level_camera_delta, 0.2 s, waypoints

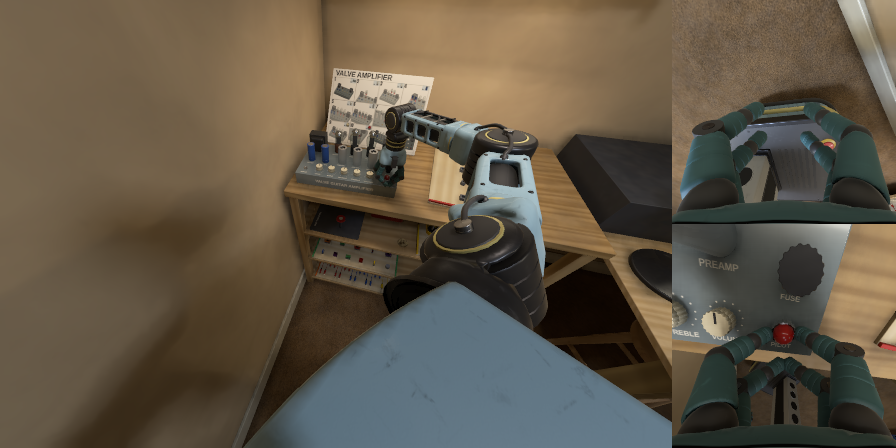R 182 510 624, 1 100 0, 100 -1 -8, 20, tips 18 -18 131, 19 18 131, -19 6 127, -19 -6 126. L -215 980 -309, 7 99 -7, -60 10 79, 40, tips 19 28 131, 19 -28 131, -19 -28 131, -19 27 131. Base. Head -47 50. Camera 1398, 0 77 64, 100 0 0

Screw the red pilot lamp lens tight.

R490499504500566500485t500516494i500476490m500489494r500511494 L500500500500501500499t500500499i500500500m500499500r500501500 B500501501 E501500
